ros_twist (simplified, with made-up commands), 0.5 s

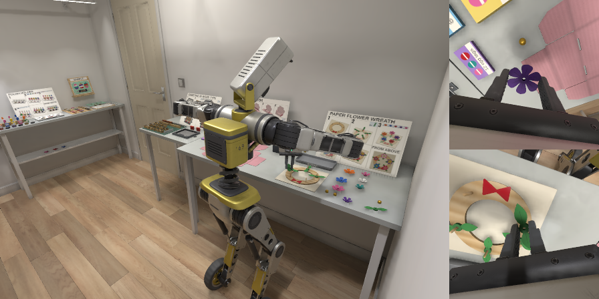R 312 -64 59, 0 0 -100, -63 77 0, 17. L 305 610 82, 0 0 -100, -53 -85 0, 52. Base. Camera -666 -711 672, 58 70 -40, 76 -65 -4

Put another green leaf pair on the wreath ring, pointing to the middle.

right_twist: {linear: {x: -0.008, y: -0.185, z: -0.001}, angular: {x: 0.00, y: 0.01, z: 0.19}}
right_gripper: {position: 0.007}
left_twist: {linear: {x: 0.000, y: 0.000, z: 0.000}, angular: {x: 0.00, y: 0.00, z: 0.00}}
left_gripper: {position: 0.042}
cmd_vel: {linear: {x: 0.000, y: 0.000}, angular: {z: 0.000}}
